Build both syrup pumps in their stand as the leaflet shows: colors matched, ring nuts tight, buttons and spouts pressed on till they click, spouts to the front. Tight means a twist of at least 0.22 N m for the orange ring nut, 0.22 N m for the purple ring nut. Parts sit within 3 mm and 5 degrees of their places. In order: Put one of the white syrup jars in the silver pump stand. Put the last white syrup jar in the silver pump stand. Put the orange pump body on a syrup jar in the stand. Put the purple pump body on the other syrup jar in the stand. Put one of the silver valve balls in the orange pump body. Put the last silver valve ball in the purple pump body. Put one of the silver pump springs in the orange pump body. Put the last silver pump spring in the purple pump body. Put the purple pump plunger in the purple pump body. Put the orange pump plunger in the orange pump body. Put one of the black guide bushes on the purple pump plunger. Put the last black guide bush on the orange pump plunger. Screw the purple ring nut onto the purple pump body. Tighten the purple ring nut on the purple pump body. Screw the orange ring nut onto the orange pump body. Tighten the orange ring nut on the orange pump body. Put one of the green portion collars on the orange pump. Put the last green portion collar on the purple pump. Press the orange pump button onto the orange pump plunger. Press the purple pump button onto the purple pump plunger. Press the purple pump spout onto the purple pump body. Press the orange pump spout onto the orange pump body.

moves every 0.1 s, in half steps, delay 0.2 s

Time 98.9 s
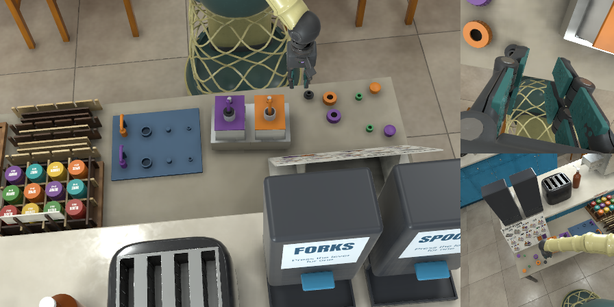C563 R537847486499600500400499501030e465712543

R528548518e524526478
R514526508
hold
R500498500
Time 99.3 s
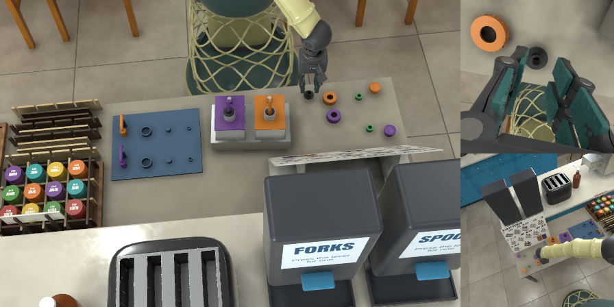C563 R544859490499600500400499501030e473717539

hold
R500504500
R500520496
R500536494e502522470
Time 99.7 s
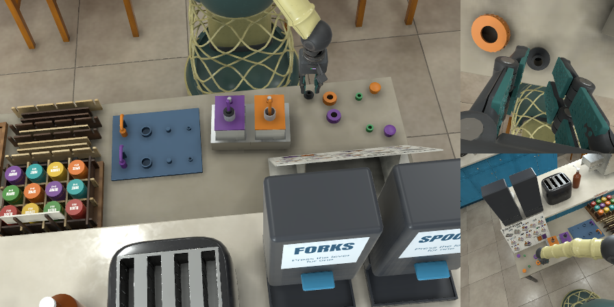C563 R544859490500600500400500501030e473717539

R502542496e492528460
R500536498
R500518500
hold
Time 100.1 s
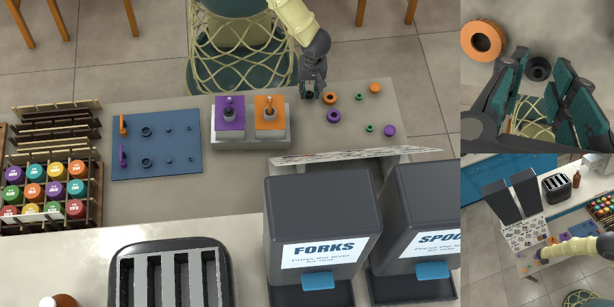C563 R544867489500600500400500501030e473723533

R500500502
R498500500500500500477
R500500500
hold
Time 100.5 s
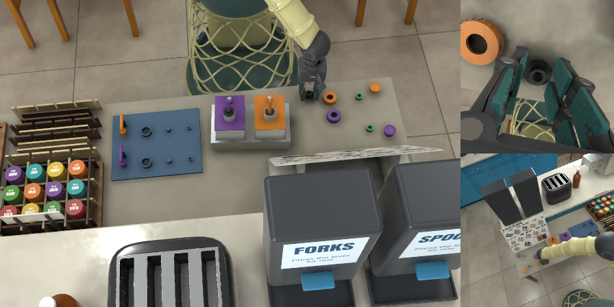C563 R544868489500600500400500501030e473723533

hold
hold
hold
R492470492
R482438482
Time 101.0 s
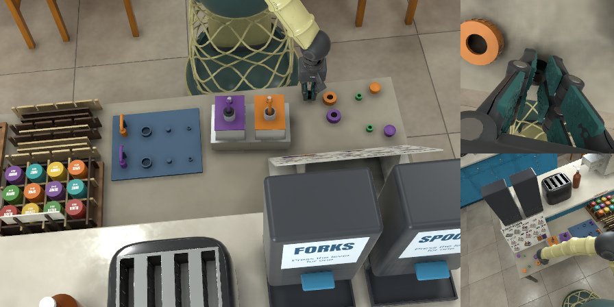C563 R544867489500600500400500501013e473723533

R474418470
R468416462e438474504
R466416460
R466416458
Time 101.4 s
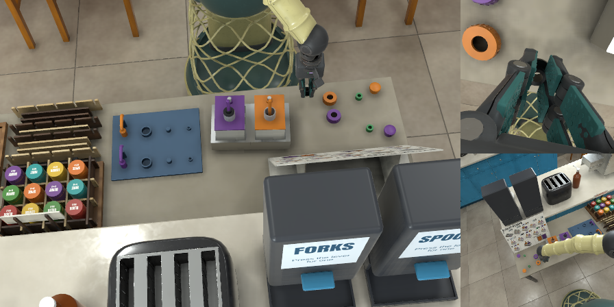C563 R540854484500600500400500501013e462717535

R466416460
R464416458
R462418458e448488506
R462418456
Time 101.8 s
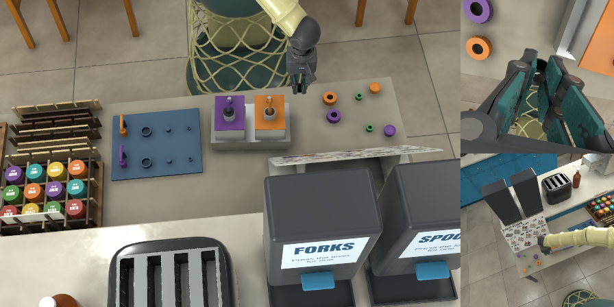C563 R532835475500600500400500501013e451712538

R460422452
R458430450
R452450442
R446470436
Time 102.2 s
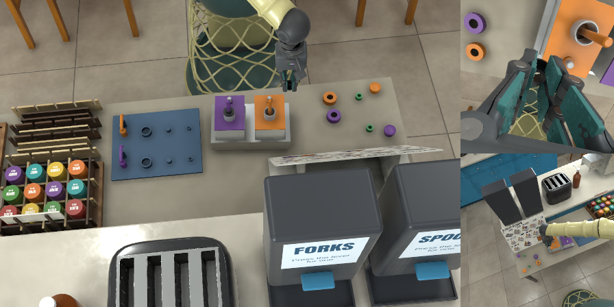C563 R523817465500600500400500501013e441710539

R454486444
R466494460e478512482
R484496480
hold
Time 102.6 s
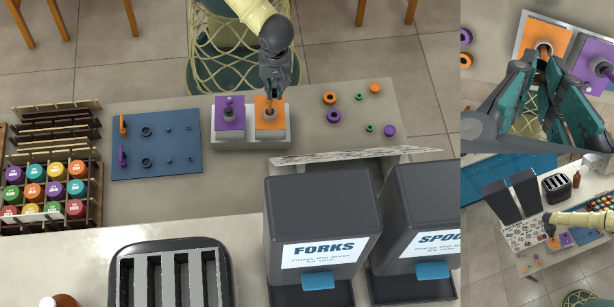C563 R513812453500600500400500501013e434713535

hold
hold
R502516514
R502530524
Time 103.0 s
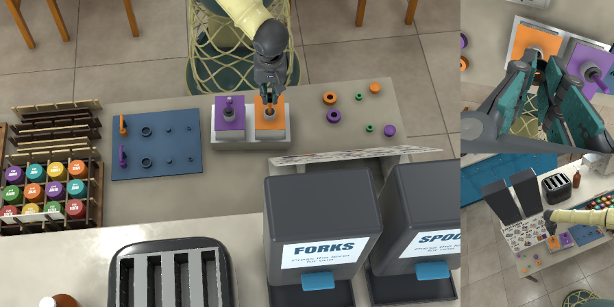C563 R511811451500600500400500501013e434713535

R502528520
R500518510
R500516504
R500520500
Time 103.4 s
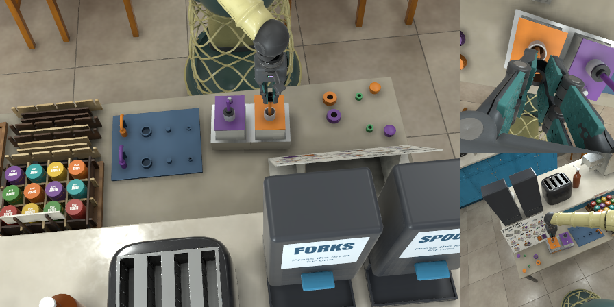C563 R512816455500600500400500501013e435712535

R500540500
R500560502
R500558500e504518478
R502544500
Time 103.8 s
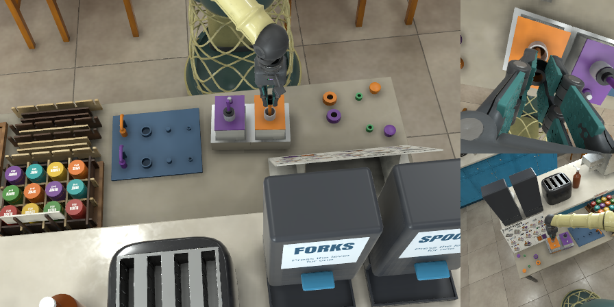C563 R512823455500600500400500501013e436714533

R500528502
R500520502
R500516500
R500516500
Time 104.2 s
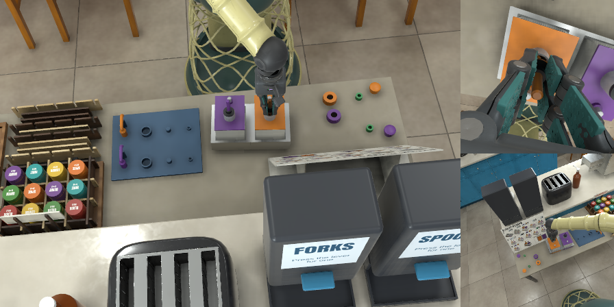C563 R512832455500600500400500501013e437717530

hold
hold
hold
R500502500500500500517
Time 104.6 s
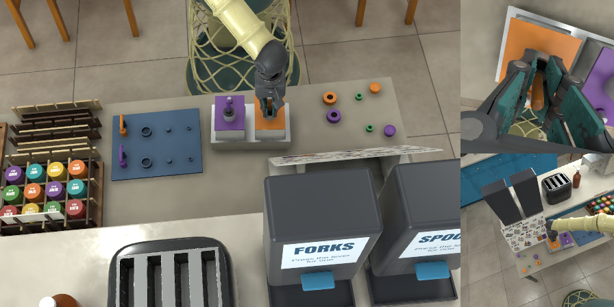C563 R512835455500600500400500501013e437717529

hold
hold
R502500500
hold
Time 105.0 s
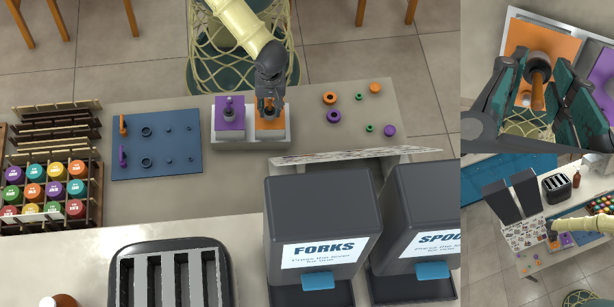C563 R512835455500600500400500501030e438717529

hold
hold
R500456500
R502416502
R514408508e490478528
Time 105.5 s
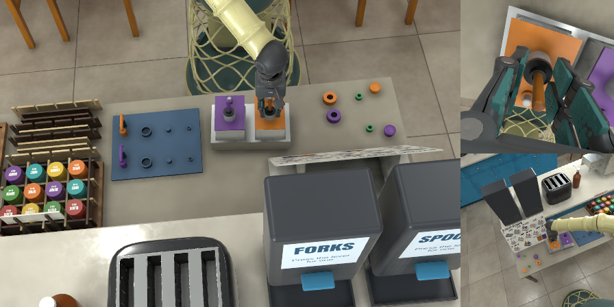C563 R512834455500600500400500501030e437716531

R534428512
R562464516
R586496523500500500525
R590528525
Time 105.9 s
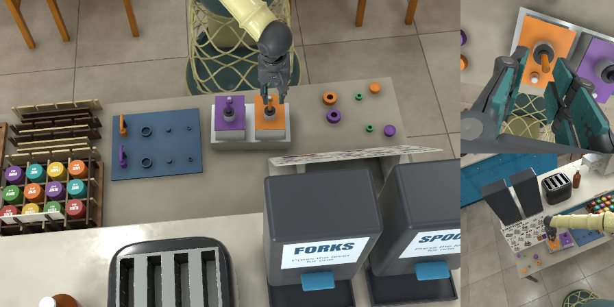C563 R517817457500600500400500501030e440713536

R580550522e560522482
R566568520
R560578518
R560578518
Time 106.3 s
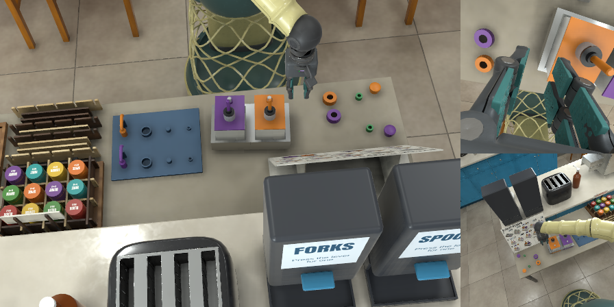C563 R535824462500600500400500501030e454717533

R560578518
R558580516
R556578516e554540478
R554572516
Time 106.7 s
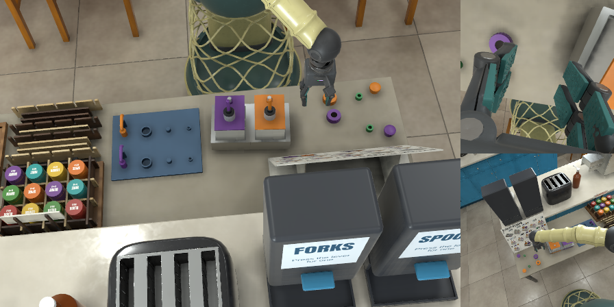C563 R549841466499600500400499501055e468724529

R550564514
R538548512e526534478
R524532508e500530472
R508514502
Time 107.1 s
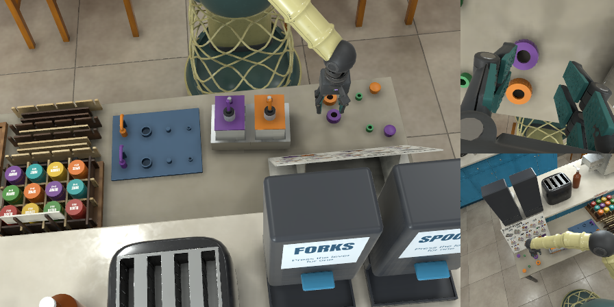C563 R560857469499600500400499501055e478732524

hold
R502498502
hold
R500504500
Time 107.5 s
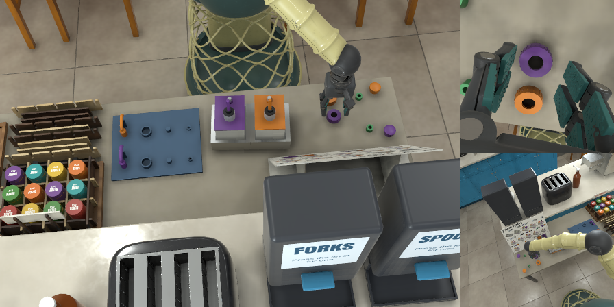C563 R562859469500600499400500501055e477734523

R500522498
R502544498
R504550498
R502540498e500526476
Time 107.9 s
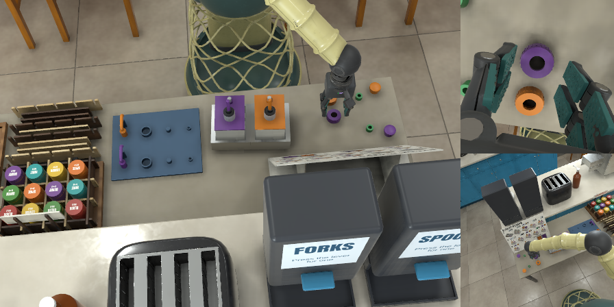C563 R562863469500600499400500501055e479737521

R500522500e490520478
Re494506492
hold
R500498502500500500478
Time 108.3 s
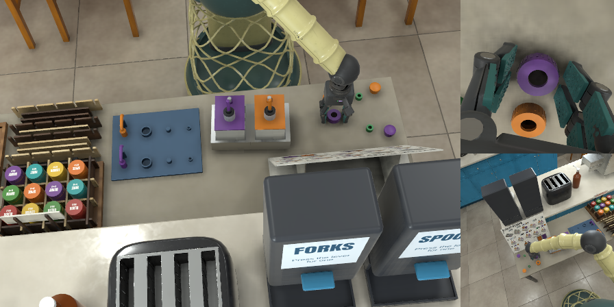C563 R562870469500600500400500501055e479741518

hold
hold
hold
hold
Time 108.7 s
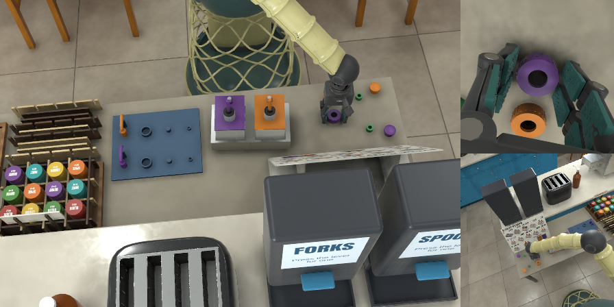C563 R562870469500600500400500501040e478741518

hold
R488464498500486500490
R472428496500468500500
R452414492500440500500
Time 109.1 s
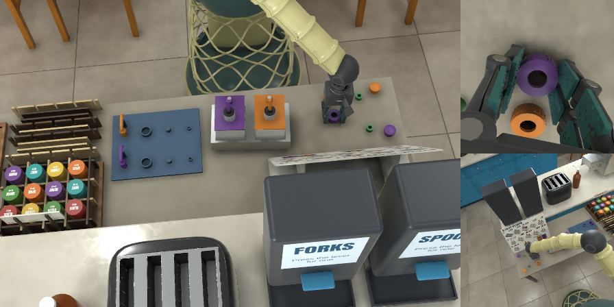C563 R562868469500600500400500497040e477739518

R440418490500416502500e392482477
R436420488502408502500
R432418488502408502500
R430416488500408502500e388500485
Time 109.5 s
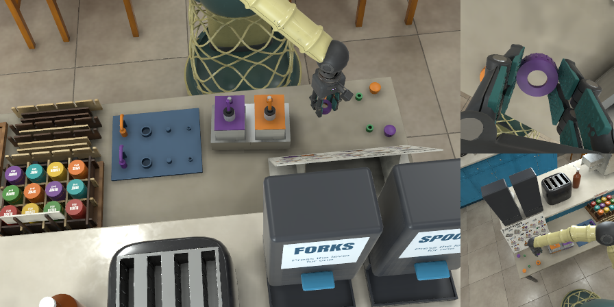C563 R550849467500600500417500444040e455734515

R430414488500406502500e390506487
R432416486500408502500e396510489
R432416486500408502500e402512491
R430422488500404502500e406518493
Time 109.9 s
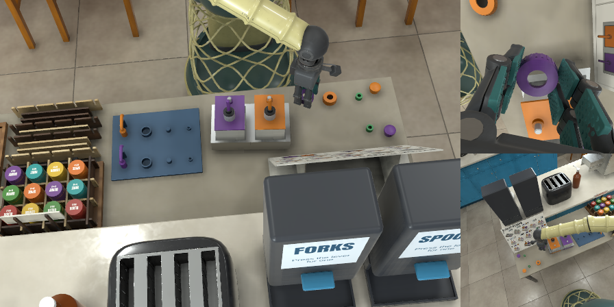C563 R534830464501600499474500404040e430734512

R428434488500402502500e410526493
R426458486500400502500e414536489
R426480486500400502500e418542485
R428496488500400502500e424546484
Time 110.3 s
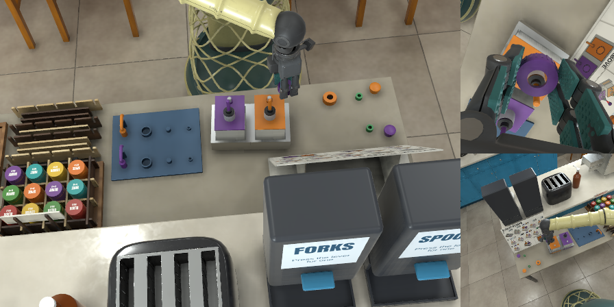C563 R519816461501600499546499411040e410740511

R430500488500400502500e428548488
R430500488500402502500e432548492
R428500486500404502500e432548496
R428500486498406502500e434546498
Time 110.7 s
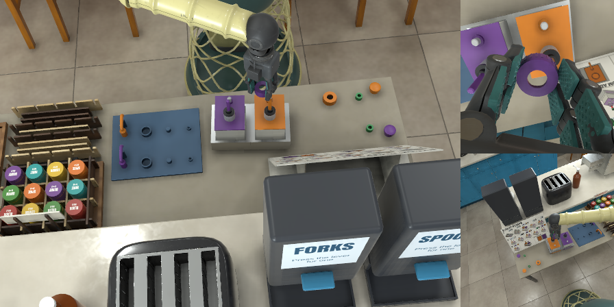C563 R503815459501600500595499468040e393750509

R430502488498406502500e436546500
R436502490500412502500e444542502
R446508490500424502500e456536504
R462510492500446502500e470526502
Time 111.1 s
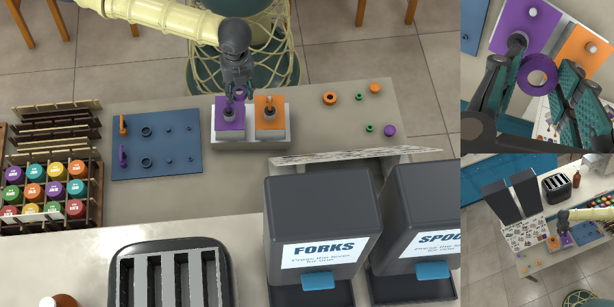C563 R487815456501600500593500537040e378760509

R484506498500474502500
R498500500
hold
hold
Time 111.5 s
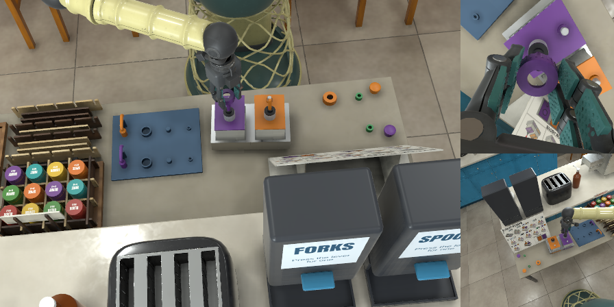C563 R482817455500600500581500559040e374763509

R502536500
R502568502
R502572502e494532488
R500554500
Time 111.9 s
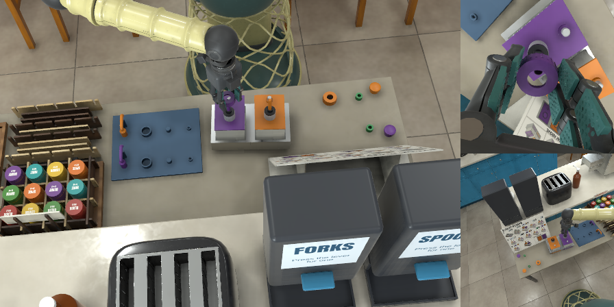C563 R482824455500600500581500559040e374766508

R500528500
R502508502
hold
hold
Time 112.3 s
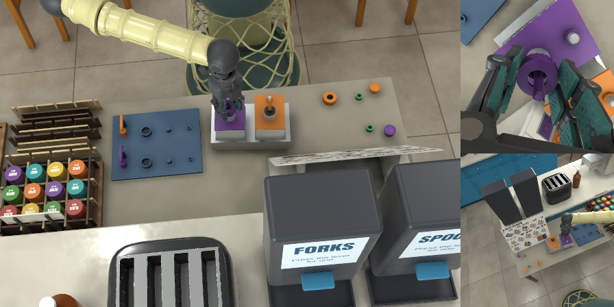C563 R482832455500600500581500559040e373769507

R500508500
R500516500
R500518500
R502516500
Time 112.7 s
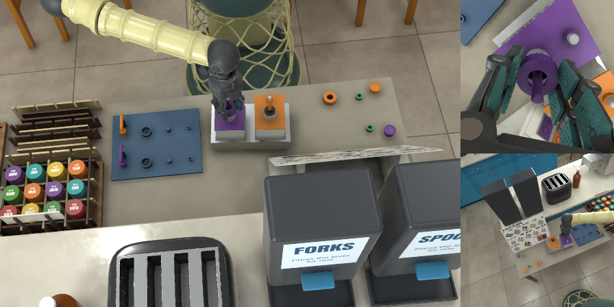C563 R482834455500600500581500559040e373770507

R502510502
hold
hold
R500504500500544498500e500496502
R500504500502590498500
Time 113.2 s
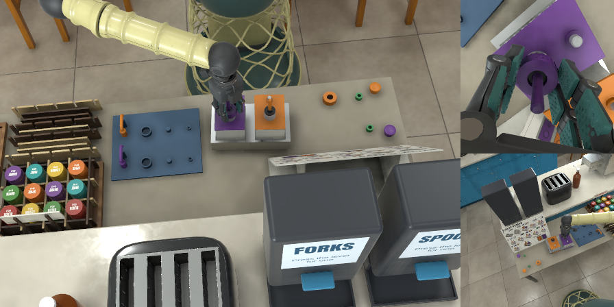C563 R482836455500600500581500559040e374770506

R500504502502604498500e506474510
R502504502500606498500e506476510
R502504502502606498500
R502504502502606498500e508472510
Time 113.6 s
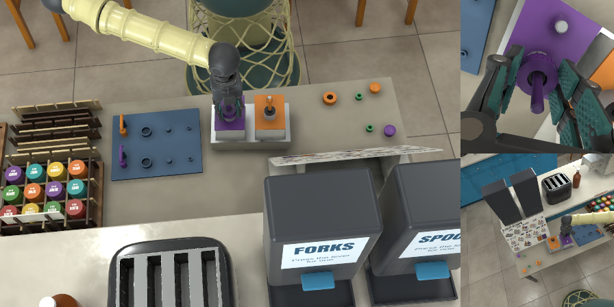C563 R482836455499600500600501500040e375765508

R502504502500604498500
R502504502500604496500e508470512
R502502502500606496500
R502502502500606498500e512466514
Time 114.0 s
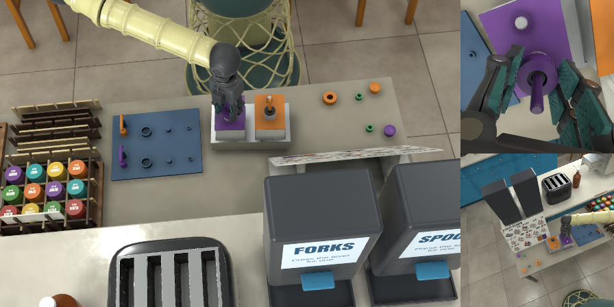C563 R482836455499600500570501428040e378757511

R502502502498604498500
R502502500498604498500e516464516
R502502500500604498500
R502502500500604498500e522458520
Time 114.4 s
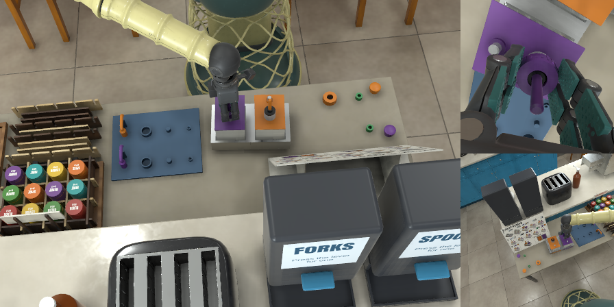C563 R482836455500600500496500400040e381749514

R502502500498604500500e526458520
R502502500500604500500
R502502500500606498500e532454522
R500502500500606500500
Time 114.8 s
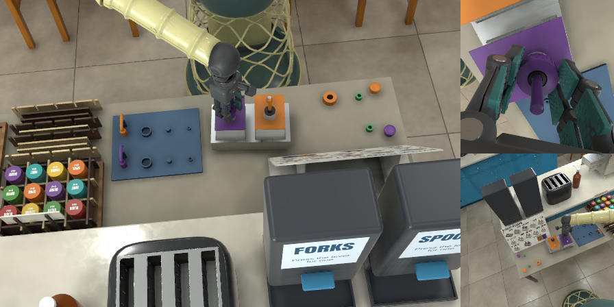C563 R482836455500600500426500433040e387740518

R500502500500604498500e538456524
R500502500500604498500
R500502500500604498500e546456526
R502502500500604498500
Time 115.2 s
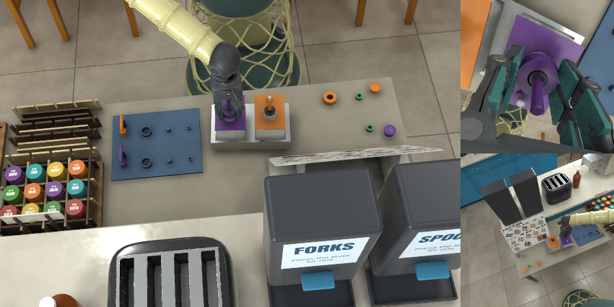C563 R482836455500600500400500507040e396729524

R502502500500604498500e554456528
R502502500500604498500
R500502500500604498500e564458532
R500502500498604498500e566462534
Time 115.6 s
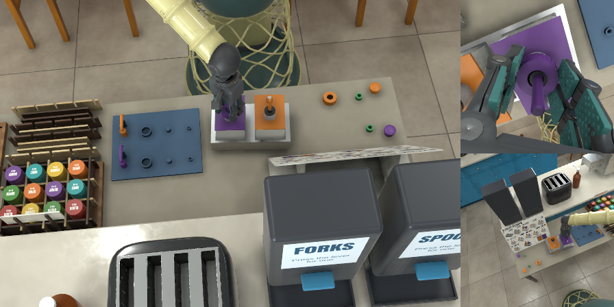C563 R482836455500600500436499576040e409719530

R500502502498604498500
R500502502500604500500e578466536
R502502502500604500500
R502502500500602500500e582474533
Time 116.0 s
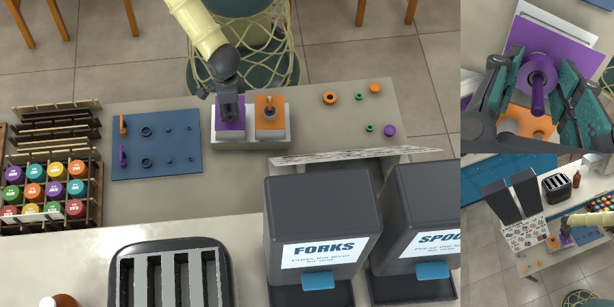C563 R482836455500600500510500599040e425712537

R502502500500590500500
R500502502500576500500e564488524
R500502502500566500500e576490528
R500502502500552500500e592494531
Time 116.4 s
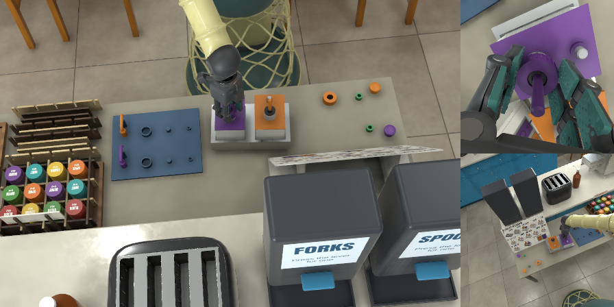C563 R482836455500600500574500568040e441707544

R502502502500536500514e590498527
R502502502500518500512
hold
R498500500500500500500
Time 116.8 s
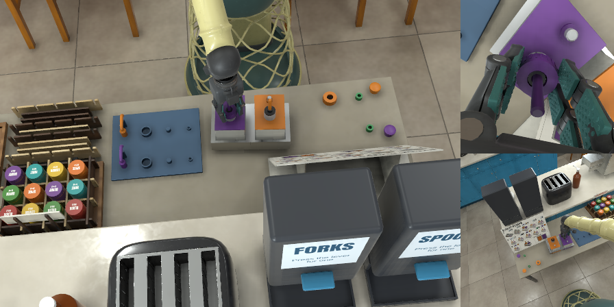C563 R483836456500600500593500538053e457706549

hold
hold
hold
hold
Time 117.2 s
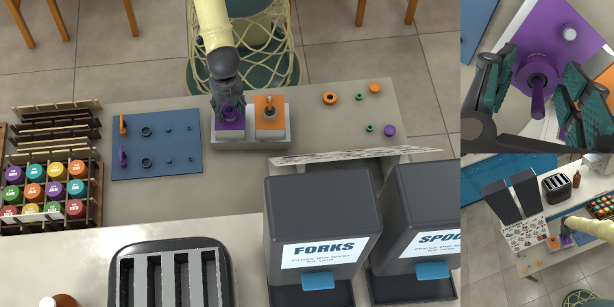C563 R482836456500600500593500537052e457706549

hold
R502500500500456500500
R500500500500412502500
R496500498500396502500e412506471
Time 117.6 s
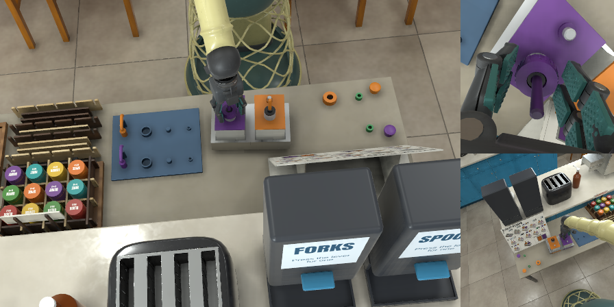C563 R483836456500600500591500541052e454706548

R500500500500396500500
R502498500500396500500e408514469
R500498500500396500500
R500500500500396500500e414524467
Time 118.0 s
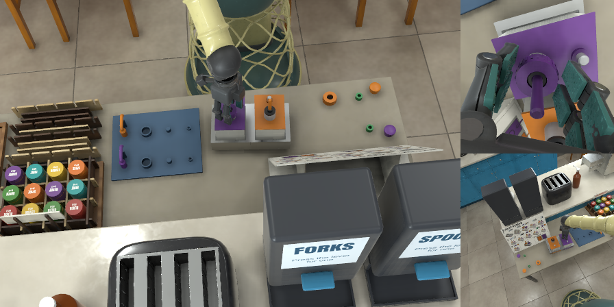C563 R482836455500600500535500594052e435708541

R500500500500398500500
R500500500500398500500e420534466
R502500500500396500500e420540464
R500500500500396502500
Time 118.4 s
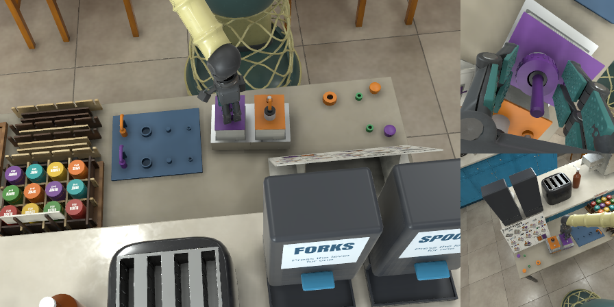C563 R482836455500600500457500590052e417715534

R500500500500398502500e432544466
R502500502500396500500
R500502500500396500500e440548470
R500500500500396500500
